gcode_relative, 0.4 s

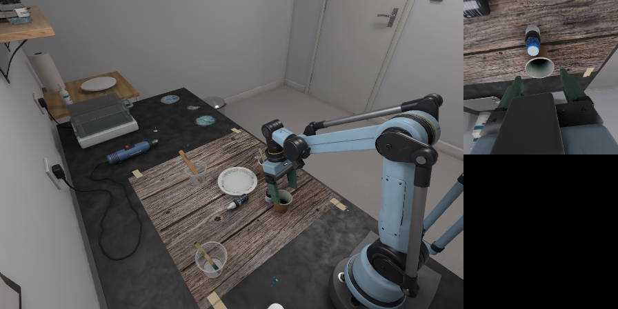R 311 -32 89, -34 -3 -94, 9 -100 0, 77. Camera 6 388 657, 63 -45 -64, -60 -80 -2

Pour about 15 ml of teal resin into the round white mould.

G91 G1 X0.9 Y-0.3 Z-33.3 A0.0 B0.0 C0.0 S65.8
